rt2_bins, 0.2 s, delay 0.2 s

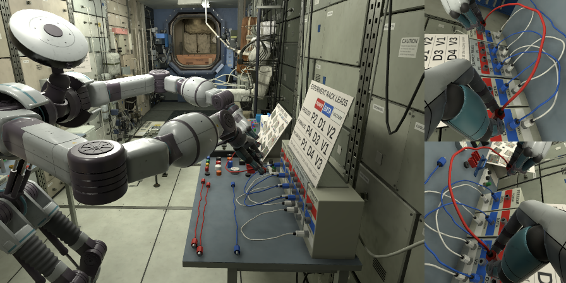R 875 -41 212, 61 -19 -77, 28 96 -1, 3, tips 21 42 153, 24 75 156, 9 56 78. L 881 249 213, 62 18 -77, -27 96 1, 3, tips 21 -42 153, 24 -75 156, 9 -55 78. Base. Camera 746 -1047 653, -5 95 -32, 100 5 -1

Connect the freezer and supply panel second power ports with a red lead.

0 150 132 116 128 128 145 255 128 128 128 128 128 128 128 128 128 148 127 115 128 128 112 255 128 128 128 128 128 128 128 128 128 128 128 128
